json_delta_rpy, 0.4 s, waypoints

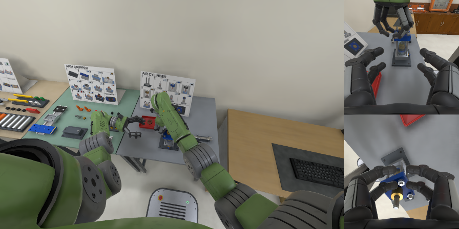R 491 121 148, 0 0 -100, 90 -44 0, 15, tips 18 -16 130, 18 16 130, -18 16 130, -18 -16 131. L 461 259 159, 0 -97 -26, -100 0 0, 72, tips 18 44 147, 18 -44 147, -18 -43 147, -18 44 146. Base. Camera 106 13 843, 58 8 -81, 14 -99 0

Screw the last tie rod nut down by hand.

{"right": {"position": {"x": -0.1, "y": 0.0, "z": 0.2}, "rotation": {"roll": 0.0, "pitch": 0.0, "yaw": -0.2}, "grip": 0.01, "thumb": {"thumb_x": 0.0, "thumb_y": 7.3, "thumb_z": 0.0}, "index": {"index_x": 0.0, "index_y": -8.0, "index_z": 0.1}, "middle": {"middle_x": 0.0, "middle_y": -8.0, "middle_z": 0.1}, "ring": {"ring_x": 0.0, "ring_y": 2.5, "ring_z": -0.7}}, "left": {"position": {"x": 0.0, "y": 0.3, "z": -0.1}, "rotation": {"roll": 0.4, "pitch": -0.1, "yaw": 0.2}, "grip": 0.58, "thumb": {"thumb_x": 0.0, "thumb_y": -0.1, "thumb_z": 0.0}, "index": {"index_x": 0.0, "index_y": -0.1, "index_z": 0.0}, "middle": {"middle_x": 0.0, "middle_y": -0.3, "middle_z": 0.0}, "ring": {"ring_x": 0.0, "ring_y": -0.4, "ring_z": 0.8}}, "base": {"forward": 0.0, "left": 0.1, "turn_left": 0.0}}
